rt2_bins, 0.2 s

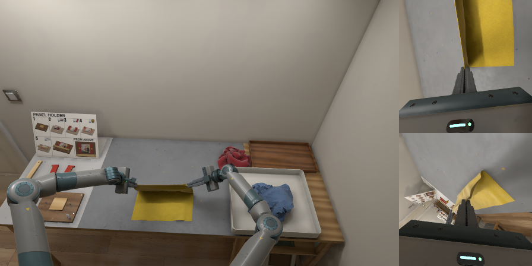R 739 -148 137, 7 79 -61, -83 -29 -47, 2. L 723 158 128, 41 -18 -89, -91 -5 -41, 2. Base. Camera -75 -227 1349, 71 3 -70, 5 -100 2

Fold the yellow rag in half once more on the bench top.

0 118 127 120 126 110 143 255 117 128 120 123 115 128 255 128 128 128
